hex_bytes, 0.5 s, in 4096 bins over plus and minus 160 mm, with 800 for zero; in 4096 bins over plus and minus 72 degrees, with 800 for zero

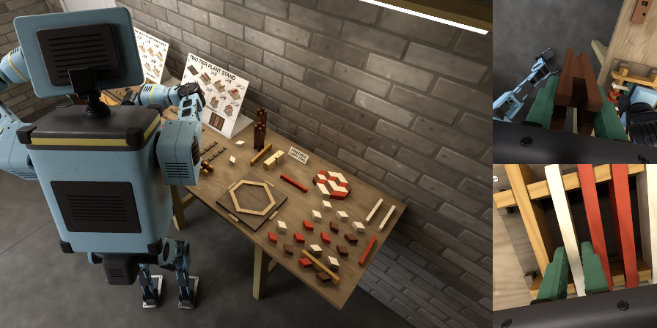R -494 1036 1160, 9 99 11, 75 1 -66, 17. L -703 773 1077, 0 100 0, 66 0 75, 36. Base. Camera 1076, 0 74 67, 100 0 0

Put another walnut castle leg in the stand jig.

83E8236B9800800800D7F800800800800800800C3D800800800
